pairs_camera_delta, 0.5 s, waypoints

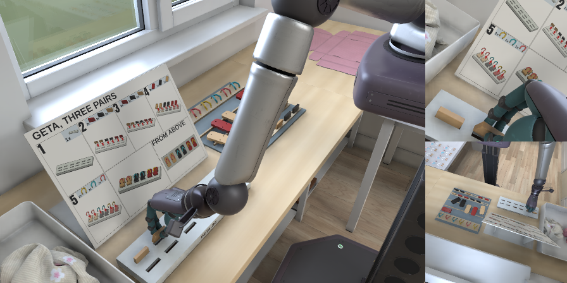R -118 199 796, -23 76 61, -77 -52 36, 3, tips 15 37 124, 24 55 126, 7 56 125, -10 43 56, -22 42 51. Base. Camera 703, 0 -79 -61

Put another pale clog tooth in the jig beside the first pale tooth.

position x=+1 y=+6 z=+4 rotation rx=+3.9 ry=+2.4 rz=+1.2 grip=-3 thumb thumb_x=+2 thumb_y=+13 thumb_z=-4 index index_x=-2 index_y=-8 index_z=-3 middle middle_x=+0 middle_y=-5 middle_z=-2 ring ring_x=+0 ring_y=-1 ring_z=+1 little little_x=+0 little_y=+0 little_z=+0
